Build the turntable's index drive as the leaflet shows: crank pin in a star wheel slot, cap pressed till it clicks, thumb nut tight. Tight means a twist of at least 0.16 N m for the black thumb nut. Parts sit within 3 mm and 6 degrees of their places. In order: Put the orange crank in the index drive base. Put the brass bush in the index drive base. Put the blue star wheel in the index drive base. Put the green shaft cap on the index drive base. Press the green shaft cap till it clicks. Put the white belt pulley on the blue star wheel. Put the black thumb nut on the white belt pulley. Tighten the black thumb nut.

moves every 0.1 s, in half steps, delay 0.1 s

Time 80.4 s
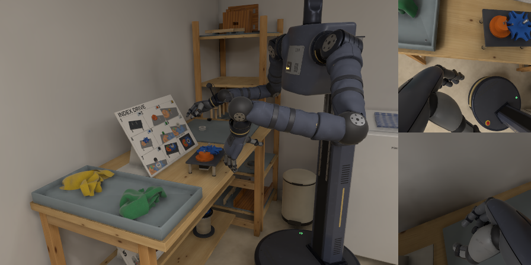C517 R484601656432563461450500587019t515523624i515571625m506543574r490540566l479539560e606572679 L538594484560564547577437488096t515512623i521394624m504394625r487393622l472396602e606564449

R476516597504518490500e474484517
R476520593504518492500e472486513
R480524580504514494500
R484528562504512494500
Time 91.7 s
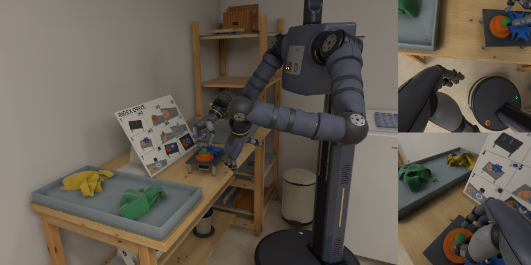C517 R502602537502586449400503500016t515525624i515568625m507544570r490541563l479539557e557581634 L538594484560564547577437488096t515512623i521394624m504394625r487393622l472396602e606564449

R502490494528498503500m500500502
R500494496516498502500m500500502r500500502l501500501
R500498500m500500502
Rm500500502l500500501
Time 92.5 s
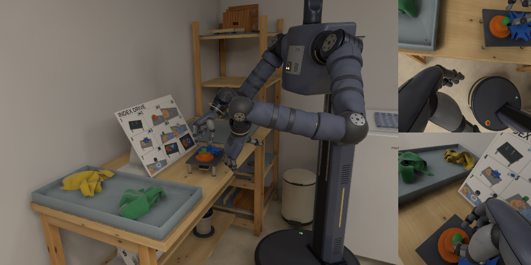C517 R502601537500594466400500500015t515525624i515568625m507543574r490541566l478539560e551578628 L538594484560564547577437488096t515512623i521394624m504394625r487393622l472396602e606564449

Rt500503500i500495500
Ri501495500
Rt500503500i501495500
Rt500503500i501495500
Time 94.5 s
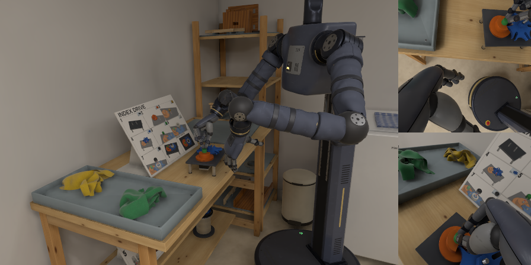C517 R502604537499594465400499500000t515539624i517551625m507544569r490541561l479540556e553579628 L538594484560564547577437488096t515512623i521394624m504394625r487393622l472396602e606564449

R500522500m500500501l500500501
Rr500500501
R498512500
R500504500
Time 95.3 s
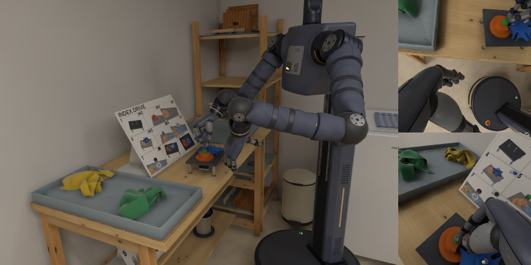C517 R502602537500594466400500500000t515539625i517549625m507543570r490541562l478540557e552579628 L538594484560564548577437488096t515512623i521394624m504394625r487393622l472396602e606564449

Rt500505499i500501500m500500502l500499501
Rt501504499m500500502r500500502l500500501
Rt500506499i500498500l500500501
Rt501503499i500501500m500500501
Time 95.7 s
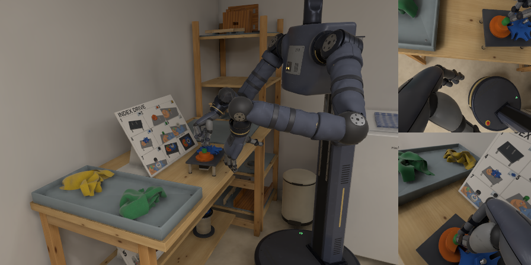C517 R502601537500594466400500500000t515539625i517550625m507543572r490540564l478539558e552579628 L538594484560564547577437488096t515512623i521394624m504394625r487393622l472396602e606564449

Rt500503499r500500501l500500501
Rt501498500i500503501
Rt500490500i499510501m500500501
Rt500485500i498516500
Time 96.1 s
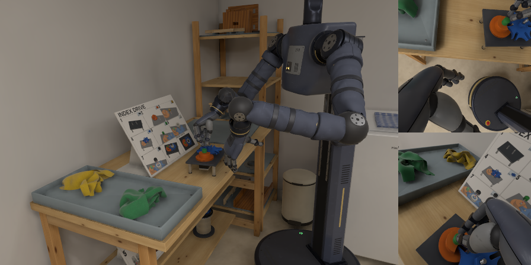C517 R502601537500594466400500500000t515540625i517553626m507543573r490540566l478539559e552579628 L538594484560564547577437488096t515512623i521394624m504394625r487393622l472396602e606564449

Rt500486499i499514498
hold
Rt500497500i500504499
Rt500499500
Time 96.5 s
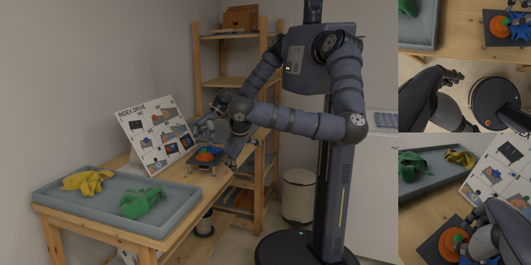C517 R502601537500594466400500500016t515525624i515569625m507543574r490540566l478539559e552579628 L538594484560564547577437488096t515512623i521394624m504394625r487393622l472396602e606564449

hold
R500502502490500500500
R500504504478500499500
R500506506472500499500
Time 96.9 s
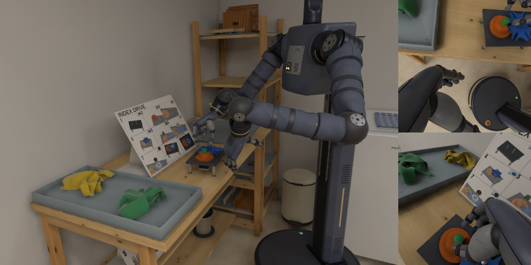C517 R502602537500592461400500500017t515524624i515570625m507543574r490540566l478539559e553579629 L538594484560564548577437488096t515512623i521394624m504394625r487393622l472396602e606564449

R500506506470500499500e525510539
R500506506470500501500
R500506506470500501500
R502508504472500499500
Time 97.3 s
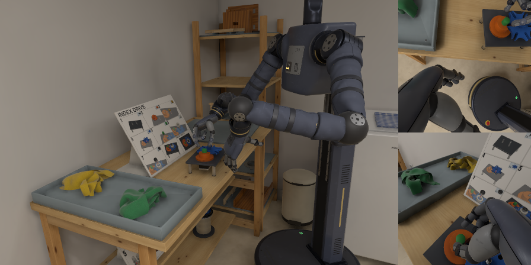C517 R502603537500581442400500500017t515524624i515570625m507543574r490540566l478539559e559582637 L538594484560564547577437488096t515512623i521394624m504394625r487393622l472396602e606564449

R502508504472500499500
R500512504482502500500
R500516502
R500516498
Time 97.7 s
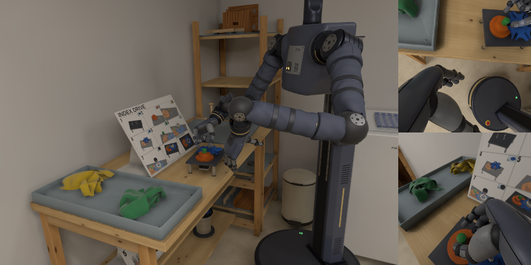C517 R502604538500571430400500500017t515524624i515570625m507543574r490540566l478539559e565584642 L538594484560564547577437488096t515512623i521394624m504394625r487393622l472396602e606564449

R500514498
R500510500
R500506502
hold
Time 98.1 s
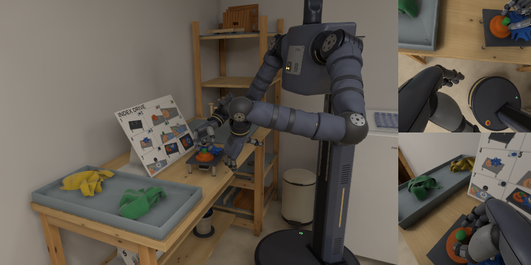C517 R502607537500571430400500500017t515524624i515570625m507543574r490540566l478539559e566585642 L538594484560564547577437488096t515512623i521394624m504394625r487393622l472396602e606564449

R500502500
hold
hold
Rt500503500i500497500
Rt500505500i500495500
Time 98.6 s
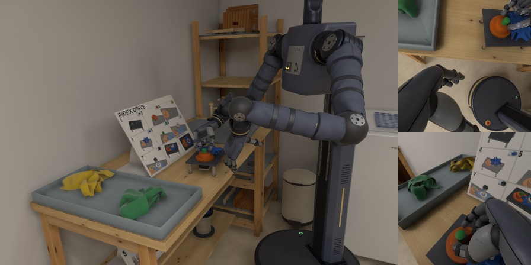C517 R502608537500571430400500500017t515524624i515570625m507543574r490540566l478539559e566585642 L538594484560564547577437488096t515512623i521394624m504394625r487393622l472396602e606564449

hold
Rt500504500i500495500
Rt500504500i500495500
Rt500501500i500495500
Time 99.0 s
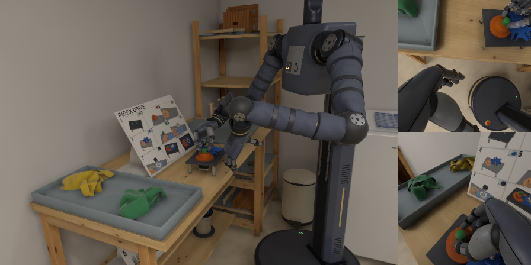C517 R502607538500571430400500500010t515528624i515565626m507543574r490540566l478539559e566585641 L538594484560564547577437488096t515512623i521394624m504394625r487393622l472396602e606564449

Rt500499500i500495500
Rt500504499i500496499
Rt501512497i502489496m500500498r500500498l501500499
Rt502520494i503483493m500500497r500500497l501501497
Rt502521493i503482493m500500497
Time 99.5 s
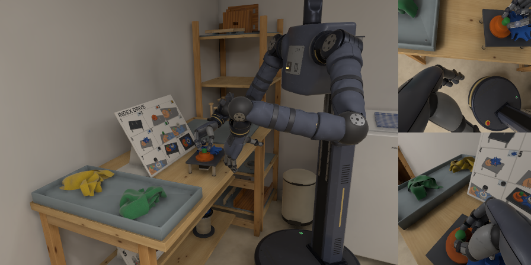C517 R502608538500571430400500500007t515529624i516560625m507543574r490540565l478539559e566585642 L538594484560564547577437488096t515512623i521394624m504394625r487393622l472396602e606564449

Rt502521493i503482493m500500497r500500497l501500497
Rm500500497r500500497l500500498
Rm500500497l500500498
Rm500500497r500500497l500501498
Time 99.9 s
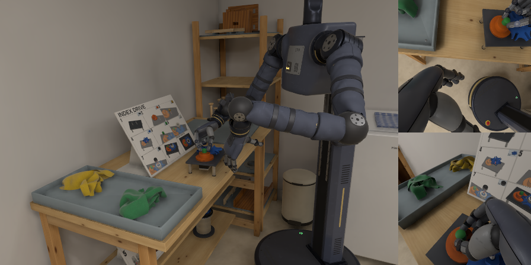C517 R502608537500571430400500500005t515531624i516560625m507544569r490540561l479540555e566585641 L538594484560564547577437488096t515512623i521394624m504394625r487393622l472396602e606564449

R500496500
Rm500500497r500501497l500501498
R500494502
R500492502t502517495i503484494m500500497l500501498
Rt501514496i502487495r500501499
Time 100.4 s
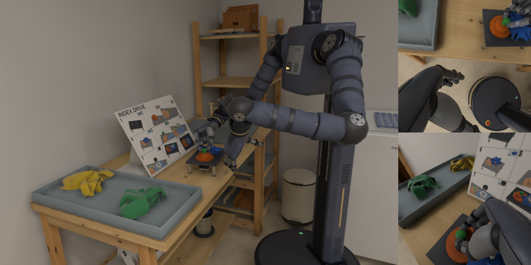C517 R502607537500571430400501500006t515531624i516560625m507544565r490541557l478541552e566585641 L538594484560564547577437488096t515512623i521394624m504394625r487393622l472396602e606564449

Rm500501498
Rt502515495i502486495r500501499
Rt503516495r499501499
Rt502513496i502488496
R500498500t501505499i501495499r500500501
R500500502t500499500i500501500r501499501
Rt500498500i500502500
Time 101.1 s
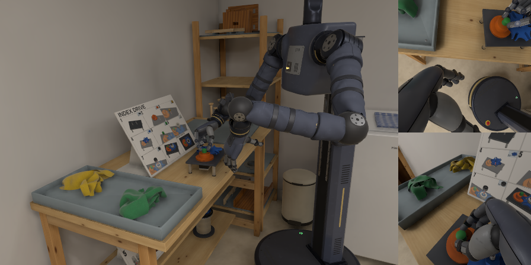C517 R502607537500571430400500500008t514530624i516561626m507545563r490542557l478542551e566585641 L538594484560564547577437488096t515512623i521394624m504394625r487393622l472396602e606564449

Rt500497500i499503500
Rt500496500i499504500
R502498500t501490500i500511500m500501503r500499502l500500502
R502482508500502500500t501483500i500519500m500499507r499499506l500499503
